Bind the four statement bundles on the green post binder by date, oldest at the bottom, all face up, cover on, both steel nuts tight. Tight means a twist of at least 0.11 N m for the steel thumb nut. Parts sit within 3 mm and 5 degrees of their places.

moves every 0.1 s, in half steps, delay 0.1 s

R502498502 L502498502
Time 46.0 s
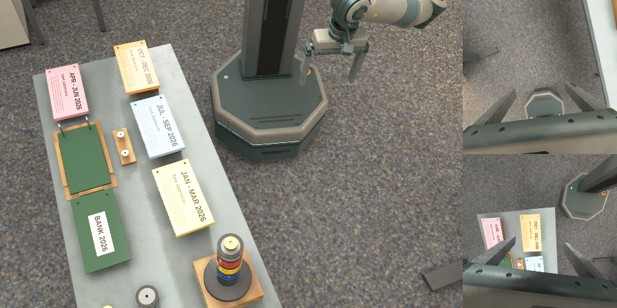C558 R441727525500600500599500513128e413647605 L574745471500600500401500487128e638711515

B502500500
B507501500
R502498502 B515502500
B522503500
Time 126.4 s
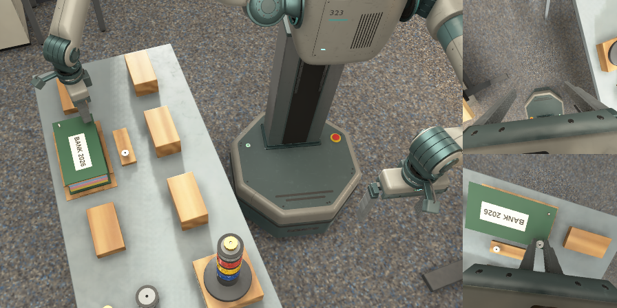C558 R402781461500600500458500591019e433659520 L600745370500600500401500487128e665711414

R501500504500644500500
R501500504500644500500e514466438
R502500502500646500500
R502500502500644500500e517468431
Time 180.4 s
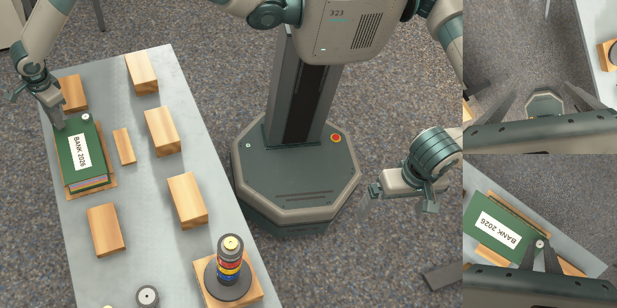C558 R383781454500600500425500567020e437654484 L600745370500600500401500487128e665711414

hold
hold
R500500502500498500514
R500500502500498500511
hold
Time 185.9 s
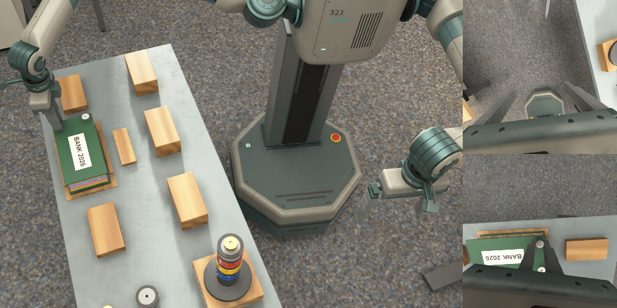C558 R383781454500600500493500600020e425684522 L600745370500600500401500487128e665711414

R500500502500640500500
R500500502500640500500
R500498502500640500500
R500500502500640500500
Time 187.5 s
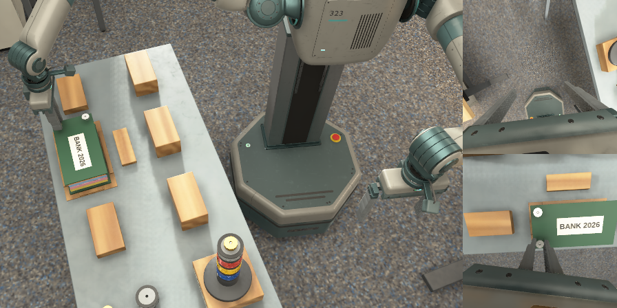C558 R383781454500600500507500400020e428668511 L600745370500600500401500487128e665712414

R502498502500638500500
R502498502500640500500e510474454
R502498502500640500500
R502498502500640500500
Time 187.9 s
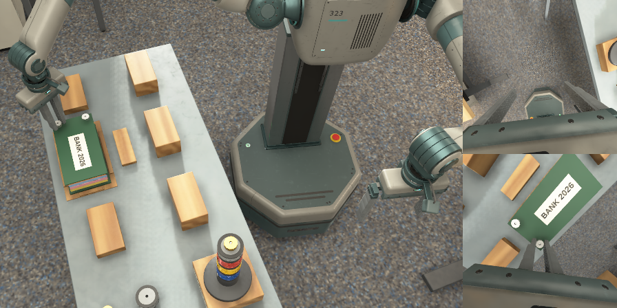C558 R383781454500600500434500425020e430664506 L600745370500600500401500487128e665712414

R502498502500638500500
R502498502500638500500e513478446
R502498502500638500500
R500498502500638500500
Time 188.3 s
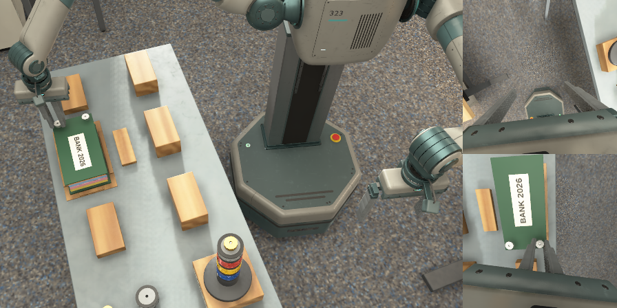C558 R383781454500600500400500493020e432659498 L600745370500600500401500487128e665712414

R500498502500632500500
R500498502500596500500
hold
hold
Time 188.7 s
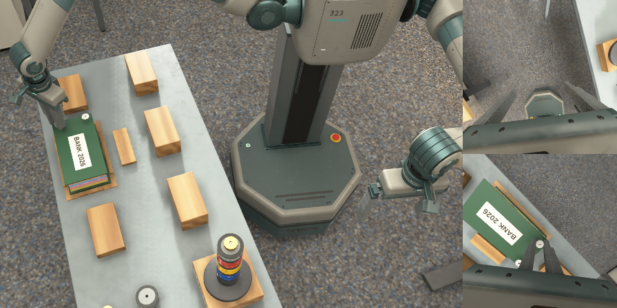C558 R383781454500600500417500556020e435656490 L600745370500600500401500487128e665712414

hold
hold
hold
R500498502500500500514
R500498502500500500511
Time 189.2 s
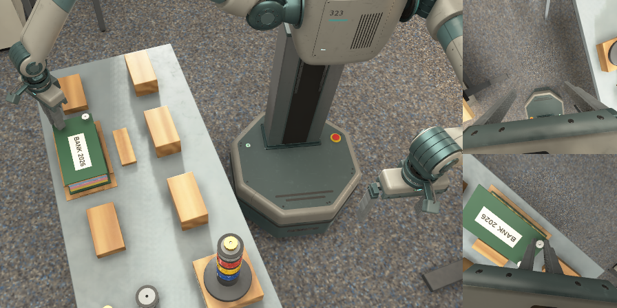C558 R383781454500600500420500560020e435656489 L600745370500600500401500487128e665712414

hold
R502498502
R502496502500492500500
R502496502500478500500e496504501
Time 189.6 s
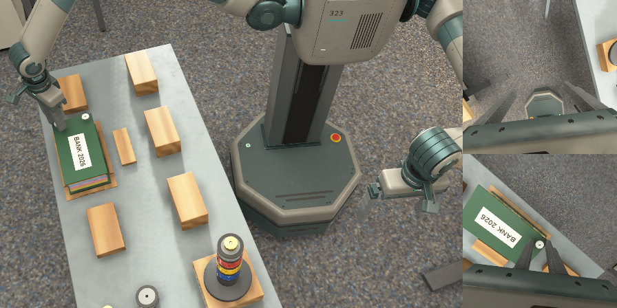C558 R383781454500600500420500560031e435656489 L600745370500600500401500487128e665712414

R502496502498448500500
R503496504498412500500
R503496504500384500500
R503496504500368500500
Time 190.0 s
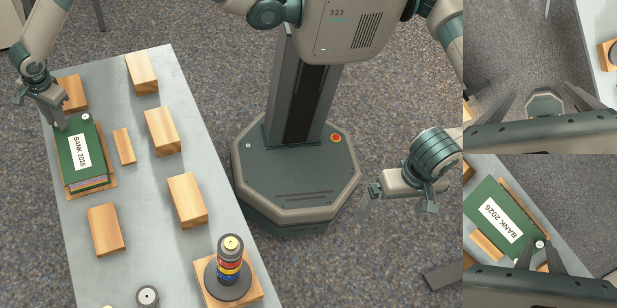C558 R383781454500600500408500539031e434656492 L600745370500600500401500487128e665711414

R500498502500362500500e483530543
R500498502500360500500
R502498502500360500500
R502498502500360502500
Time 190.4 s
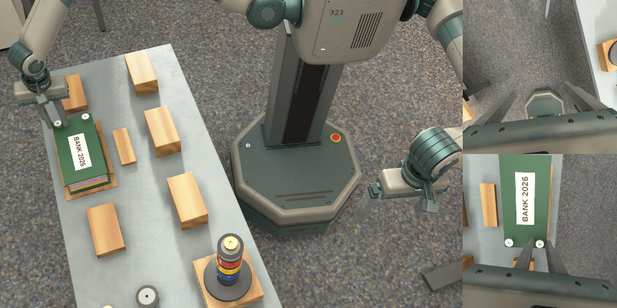C558 R383781454500600500406500465031e431660500 L600745370500600500401500487128e665711414

R502498502500360502500
R502498502500360500500
R502498502500360500500
R502498502500360500500
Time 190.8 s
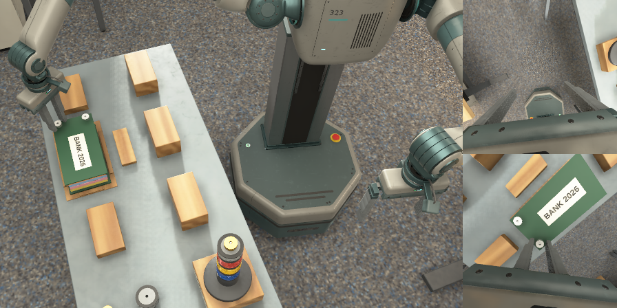C558 R383781454500600500459500409031e429665507 L600745370500600500401500487128e665711414

R500498502500358500500
R500498502500358500500
R500496502500360500500e492528517
R501498504500360502500
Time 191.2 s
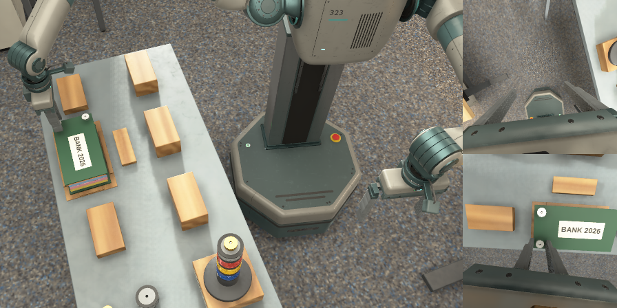C558 R383781454500600500537500407031e427671513 L600745370500600500401500487128e665711414

R503498504500360502500
R502498502500358500500
R502496502500358500500
R502496502500360500500
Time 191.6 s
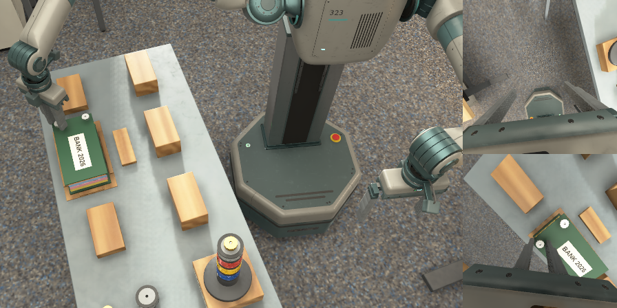C558 R383781454500600500592500461031e427674516 L600745370500600500401500487128e665711414

R502496502500360502500
R500496502500360502500
R500498502500360500500
R500498502500360500500
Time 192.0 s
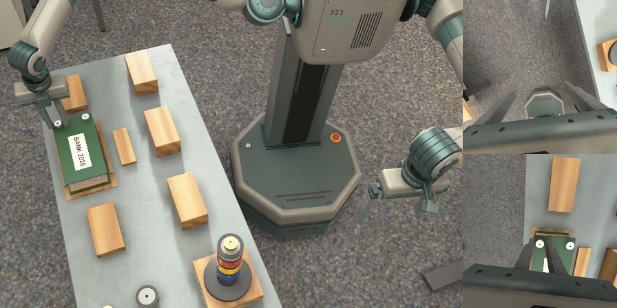C558 R383781454500600500592500539031e426678519 L600745370500600500401500487128e665711414

R502498502500358500500
R502498502498358500500
R502498502500358500500
R502498502500360500500
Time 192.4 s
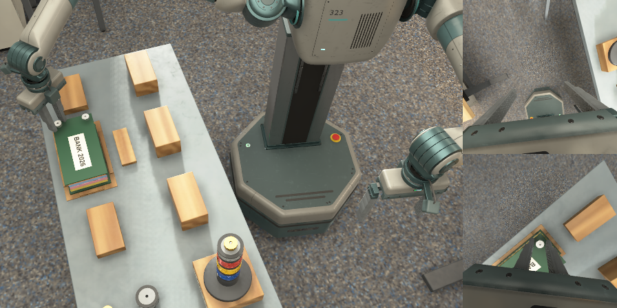C558 R383781454500600500537500593031e425682521 L600745370500600500401500487128e665711414

R502498502500360500500
R503498504500360500500
R500498502498382500500
R502496502498424500500
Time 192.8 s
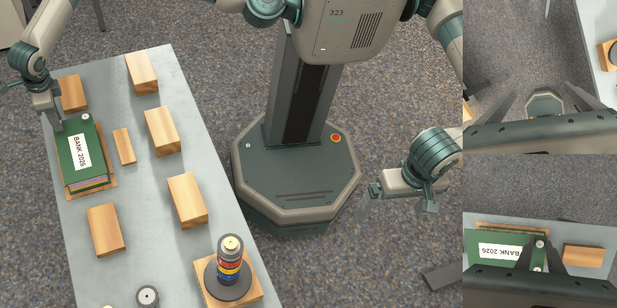C558 R383781454500600500459500591031e425685523 L600745370500600500401500487128e665711414

hold
hold
R502498502500498500469
hold
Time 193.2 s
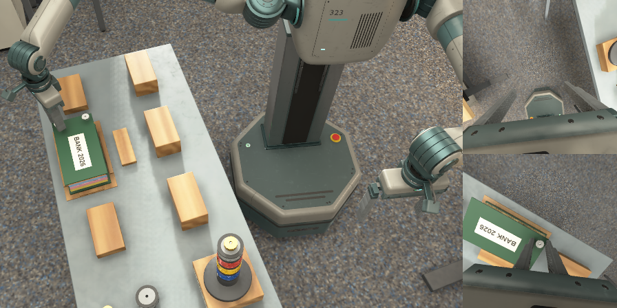C558 R383781454500600500432500573031e425686523 L600745370500600500401500487128e665711414

hold
R500498502500500500500
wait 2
R500498502500516500500
R500500502500536500500
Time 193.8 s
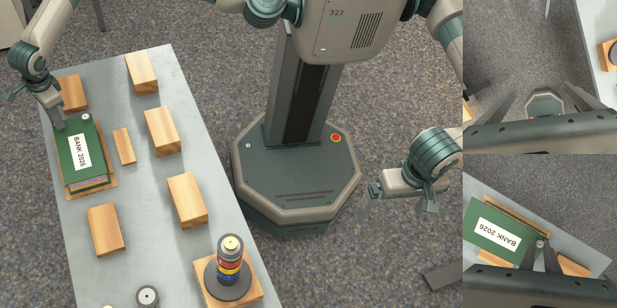C558 R383781454500600500432500573019e425686523 L600745370500600500401500487128e665711414

R502500502500572500500
R502500502500602500500
R502500502500626500500
R502500502500636500500
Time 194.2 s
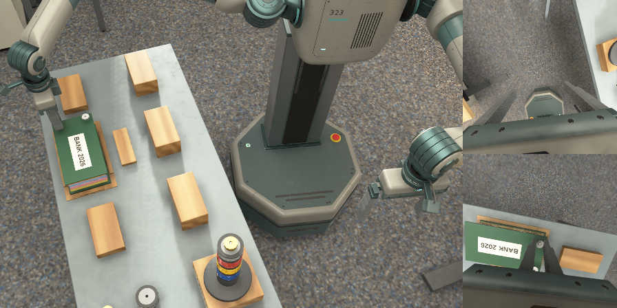C558 R383781454500600500467500594019e425685523 L600745370500600500401500487128e665711414

R502500502500640500500
R502498502500642500500
R502498502500642500500
R502498502500642500500
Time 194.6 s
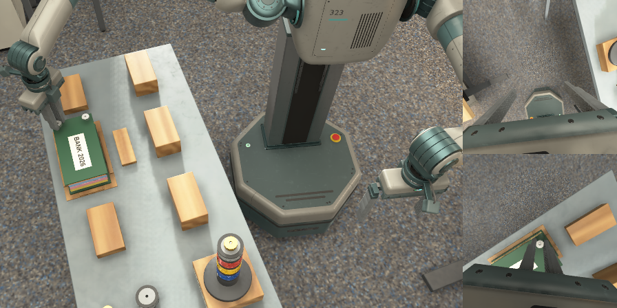C558 R383781454500600500544500590019e425682521 L600745370500600500401500487128e665711414

R502498502500640500500
R502498502500640500500
R502498502500642500500
R502498502500642500500
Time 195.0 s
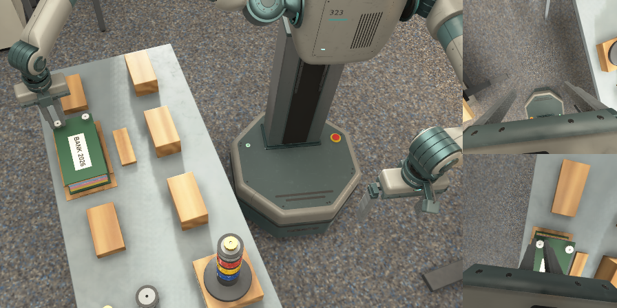C558 R383781454500600500595500532019e426678519 L600745370500600500401500487128e665711414

R502498502500642500500
R502498502500640498500
R500498502500640498500
R500498502500640500500
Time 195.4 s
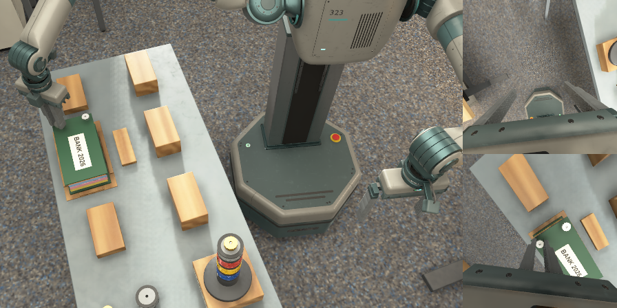C558 R383781454500600500589500454019e427674516 L600745370500600500401500487128e665711414

R500498502500642500500
R500498502500642500500
R500498502500642500500
R500498502500640500500
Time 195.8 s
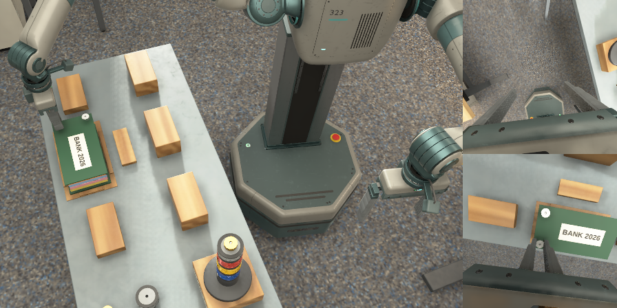C558 R383781454500600500530500404019e427670513 L600745370500600500401500487128e665711414

R500498502500640500500
R500498502500640500500e511474458
R500498502500642500500
R500498502500642500500
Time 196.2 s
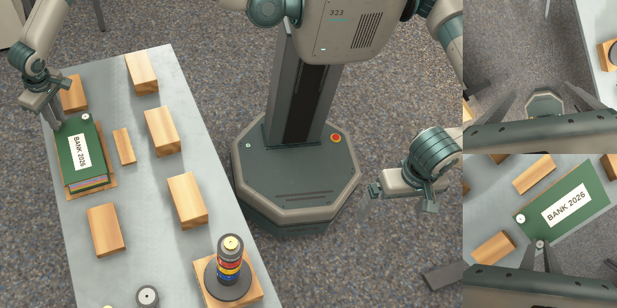C558 R383781454500600500453500412019e429666508 L600745370500600500401500487128e665711414

R500498502500642500500
R501498504500640500500
R501498504500640500500
R500498502502640500500e514476440
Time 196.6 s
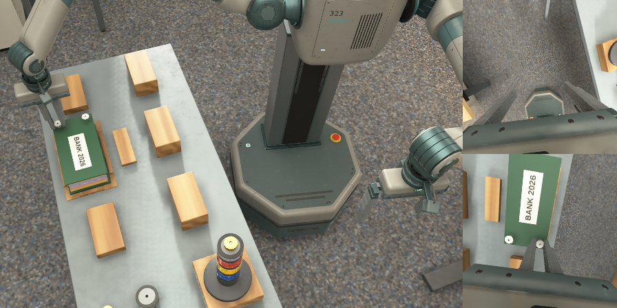C558 R383781454500600499404500472019e431661502 L600745370500600500401500487128e665712414

R500498502502640500500
R500498502502634500500
R500498502502596500500
R500498502500554500500
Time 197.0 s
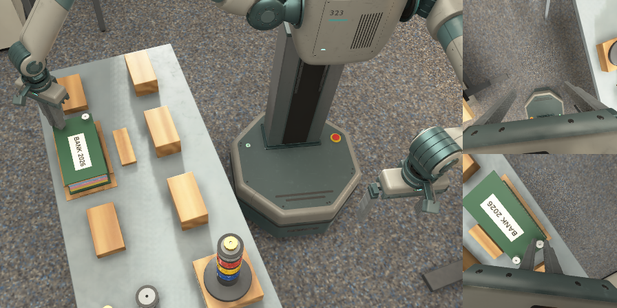C558 R383781454500600499412501547018e434657493 L600745370500600500401500487128e665711414

hold
hold
R500498502500502502500
hold
